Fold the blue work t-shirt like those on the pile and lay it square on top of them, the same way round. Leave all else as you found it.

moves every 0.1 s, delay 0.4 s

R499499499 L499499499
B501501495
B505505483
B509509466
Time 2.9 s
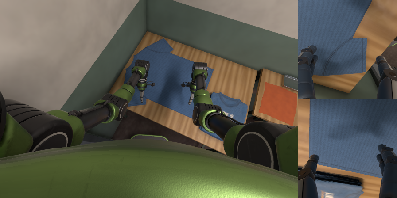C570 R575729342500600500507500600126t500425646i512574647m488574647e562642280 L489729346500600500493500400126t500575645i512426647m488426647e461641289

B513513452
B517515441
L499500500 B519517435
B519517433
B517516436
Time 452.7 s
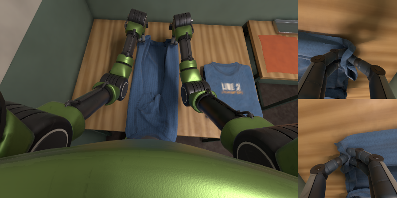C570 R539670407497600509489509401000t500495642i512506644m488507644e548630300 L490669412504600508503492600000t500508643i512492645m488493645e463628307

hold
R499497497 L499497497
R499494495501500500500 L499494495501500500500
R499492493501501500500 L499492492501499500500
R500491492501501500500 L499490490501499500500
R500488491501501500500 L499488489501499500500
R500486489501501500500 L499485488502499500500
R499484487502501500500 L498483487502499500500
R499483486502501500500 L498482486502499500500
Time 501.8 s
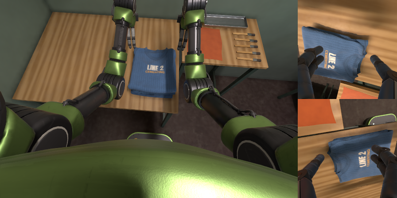C570 R547646387498599488486488402105t500439645i512560647m488560647e551629300 L475647391501599488497512599104t500561646i512440647m488440647e459630306

hold
R500500500
L500499499
hold
hold
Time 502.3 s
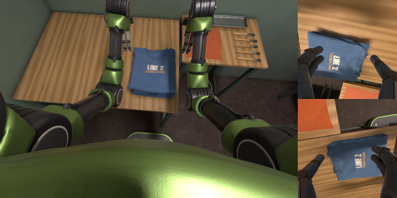C570 R550643381498600493486493401105t500439645i512560647m488560647e553633295 L471643386501600493497507600104t500561646i512440647m488440647e457634301

hold
hold
hold
hold
hold
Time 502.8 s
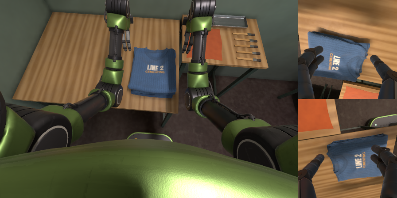C570 R550643381498600493486493401105t500439645i512560647m488560647e553633295 L471643386501600493497507600104t500561646i512440647m488440647e457634301

hold
hold
hold
hold
hold
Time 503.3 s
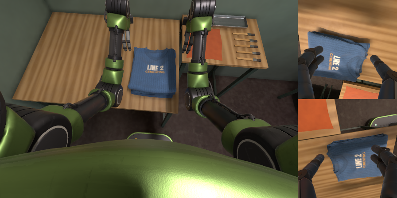C570 R550643381498600493486493401105t500439645i512560647m488560647e553633295 L471643386501600493497507600104t500561646i512440647m488440647e457634301

hold
hold
hold
hold
hold
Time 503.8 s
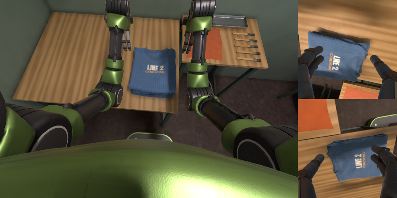C570 R550643381498600493486493401105t500439645i512560647m488560647e553633295 L471643386501600493497507600104t500561646i512440647m488440647e457634301

done
